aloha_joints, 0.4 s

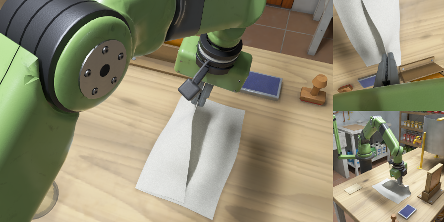R joints -27 51 68 -10 76 -46, 435 268 924, -13 12 -98, -72 67 18, 2. Camera 241 -52 1414, 22 54 -81, 91 -42 -3
[-0.474, 0.896, 1.189, -0.182, 1.325, -0.810, 0.02]

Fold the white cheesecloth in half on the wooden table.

[-0.357, 1.051, 0.990, -0.171, 1.454, -0.983, 0.00]
